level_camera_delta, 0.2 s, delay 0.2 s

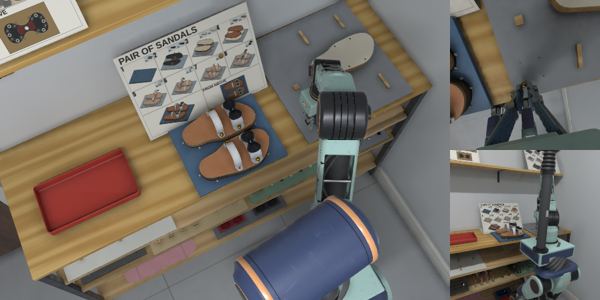R 202 1378 681, 0 100 -1, 90 0 44, 12. Base. Camera 1428, -5 92 40, 100 5 0

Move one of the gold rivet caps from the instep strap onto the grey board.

R502501501500500500493 B500500500
